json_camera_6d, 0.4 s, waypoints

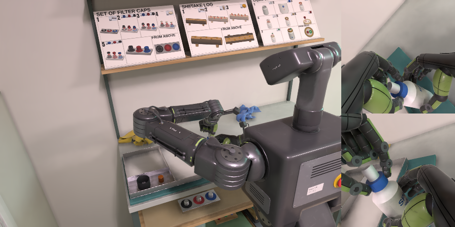R 205 176 1084, -82 57 -3, -29 -38 88, 56, tips 16 11 124, 21 81 125, 5 83 125, -12 81 121, -28 82 110. L 200 118 1057, 8 91 40, 9 40 -91, 10, tips 6 -30 122, 19 -65 125, 6 -45 63, -10 -43 56, -22 -42 51. Base. Camera 699, -9 -91 -41
{"right": {"position": [0.205, 0.176, 1.084], "rotation": [-0.496, -0.727, -0.475, -0.292, -0.376, 0.880], "gripper": 0.056, "thumb": [0.016, 0.011, 0.124], "index": [0.021, 0.081, 0.125], "middle": [0.005, 0.083, 0.125], "ring": [-0.012, 0.081, 0.121], "little": [-0.028, 0.082, 0.110]}, "left": {"position": [0.200, 0.118, 1.057], "rotation": [0.993, -0.111, 0.045, 0.086, 0.396, -0.914], "gripper": 0.010, "thumb": [0.006, -0.030, 0.122], "index": [0.019, -0.065, 0.125], "middle": [0.006, -0.045, 0.063], "ring": [-0.010, -0.043, 0.056], "little": [-0.022, -0.042, 0.051]}, "base": [0.000, 0.000, 0.000]}

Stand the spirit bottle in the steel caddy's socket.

{"right": {"position": [0.206, 0.174, 1.084], "rotation": [-0.495, -0.727, -0.476, -0.293, -0.376, 0.879], "gripper": 0.077, "thumb": [0.015, 0.000, 0.124], "index": [0.021, 0.093, 0.125], "middle": [0.004, 0.093, 0.125], "ring": [-0.012, 0.094, 0.121], "little": [-0.028, 0.093, 0.108]}, "left": {"position": [0.200, 0.118, 1.057], "rotation": [0.993, -0.111, 0.044, 0.085, 0.395, -0.915], "gripper": 0.000, "thumb": [0.018, -0.048, 0.117], "index": [0.019, -0.046, 0.118], "middle": [0.006, -0.044, 0.063], "ring": [-0.010, -0.043, 0.056], "little": [-0.021, -0.041, 0.052]}, "base": [0.000, 0.000, 0.000]}
